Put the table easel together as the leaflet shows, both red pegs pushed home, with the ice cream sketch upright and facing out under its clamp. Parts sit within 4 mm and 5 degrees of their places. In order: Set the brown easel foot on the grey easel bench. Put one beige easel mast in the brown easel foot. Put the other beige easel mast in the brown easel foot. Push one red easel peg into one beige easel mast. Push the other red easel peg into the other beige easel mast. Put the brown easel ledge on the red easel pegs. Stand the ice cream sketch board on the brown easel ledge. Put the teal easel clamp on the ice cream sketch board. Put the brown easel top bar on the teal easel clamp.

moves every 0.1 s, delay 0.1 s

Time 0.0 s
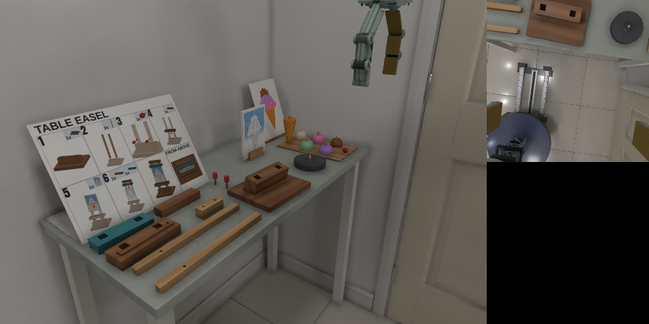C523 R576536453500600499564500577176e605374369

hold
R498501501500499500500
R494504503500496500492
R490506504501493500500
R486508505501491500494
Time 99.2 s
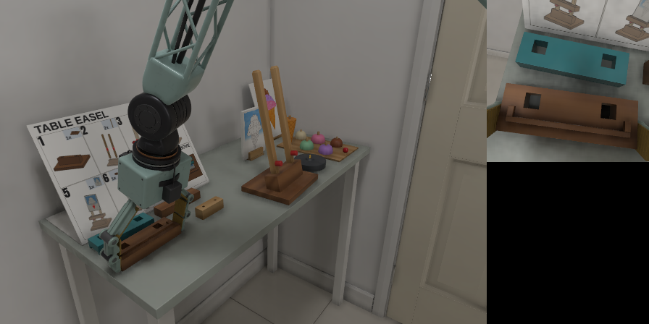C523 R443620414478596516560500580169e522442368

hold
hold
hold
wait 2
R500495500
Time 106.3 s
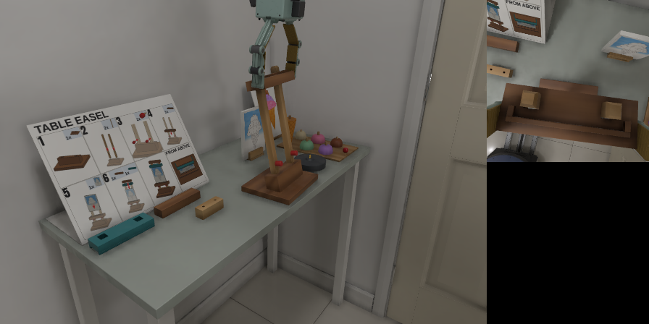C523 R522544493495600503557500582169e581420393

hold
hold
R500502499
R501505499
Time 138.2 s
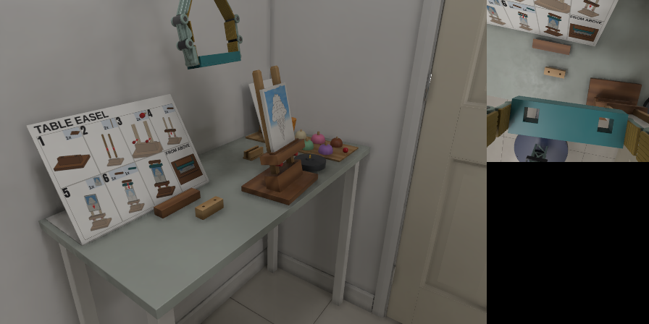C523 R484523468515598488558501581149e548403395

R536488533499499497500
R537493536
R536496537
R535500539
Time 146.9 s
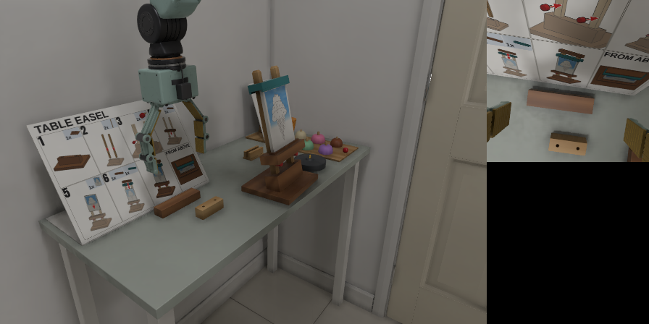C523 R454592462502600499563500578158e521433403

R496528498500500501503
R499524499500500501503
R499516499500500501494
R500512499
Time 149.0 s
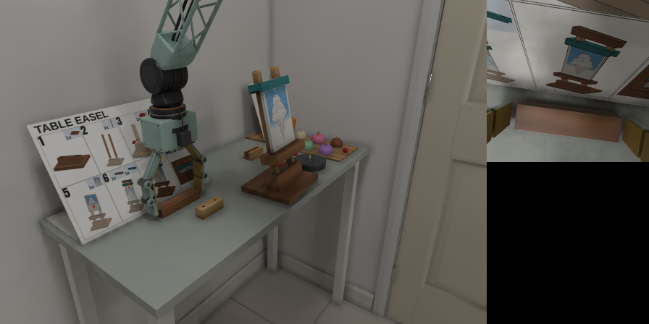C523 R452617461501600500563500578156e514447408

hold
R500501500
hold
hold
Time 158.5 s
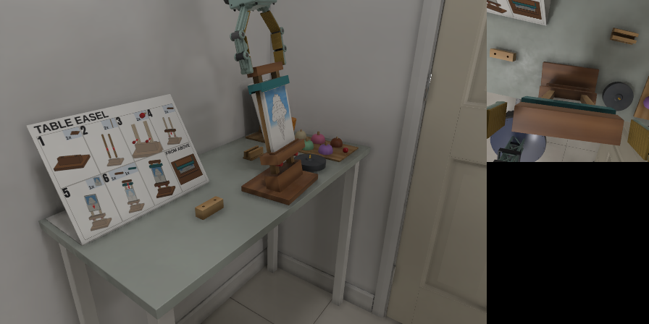C523 R515534497518598488557500582166e560411414

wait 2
R500497500
R499492500500500500503
R498487501
R497484502500500500506
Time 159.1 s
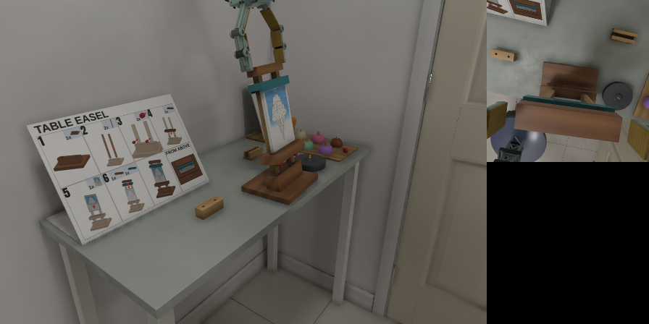C523 R515532497518598488557500582166e560411414

R496480503
R496477503500500500503
R497475502
R499474499500501500500
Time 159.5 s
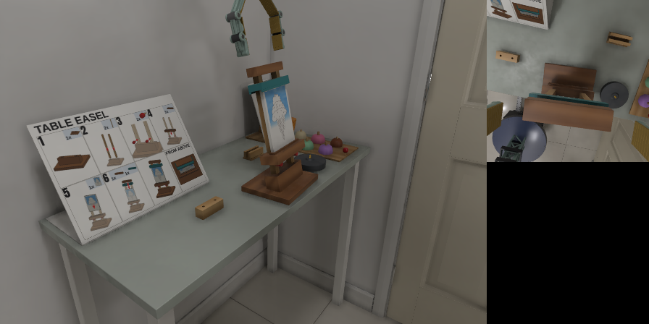C523 R513521499517598488557500582175e561409413

R505473492501501501500
R512473486502501503500
R518473481503502504500
R520475479503502505500
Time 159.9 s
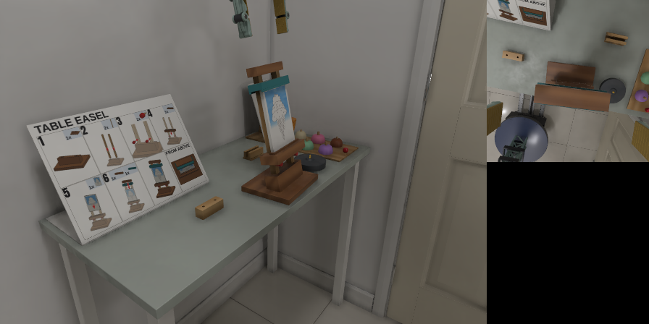C523 R516511494515598490559499581175e565402407

R521476477503502505500
R521477477502502504500
R518481480502502504500
R515485484501502503500
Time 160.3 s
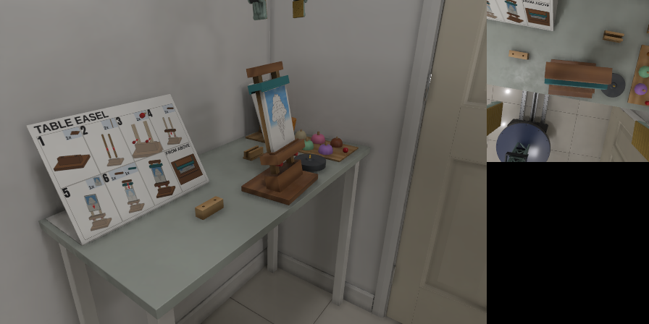C523 R525502485507600495561499579175e577388393

R512488488500502502500
R507493492500501501500
R504497496
R501499498
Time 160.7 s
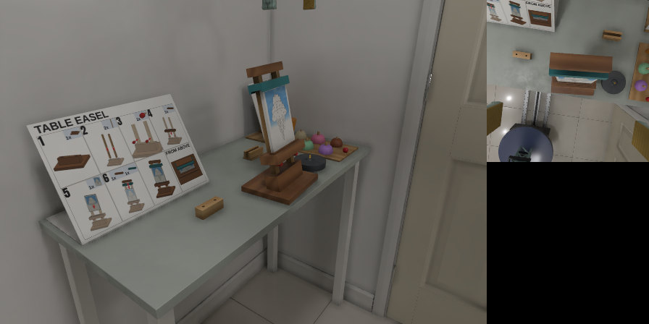C523 R530497480504600498563500578175e584380384

hold
hold
hold
hold
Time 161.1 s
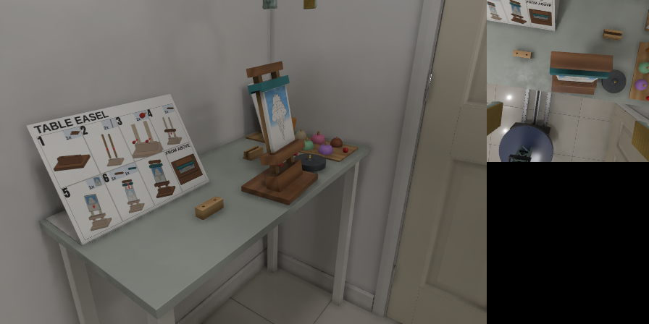C523 R530497480504600497563500578175e584381384

hold
hold
hold
hold
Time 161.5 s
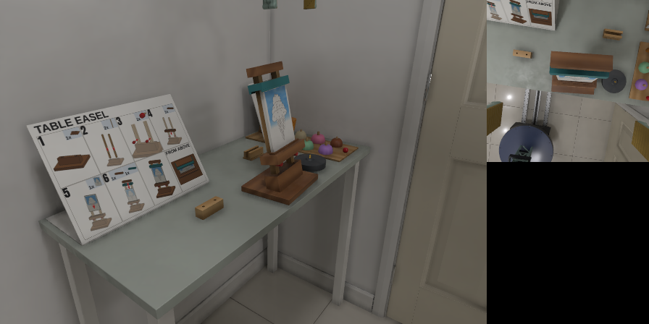C523 R530497480504600497563500578175e584381384

hold
hold
hold
hold
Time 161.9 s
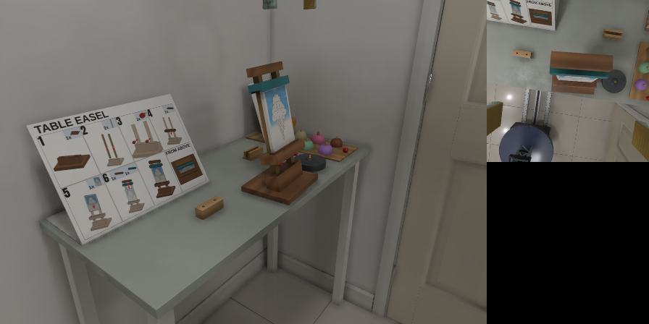C523 R530497480504600497563500578175e584381384

done
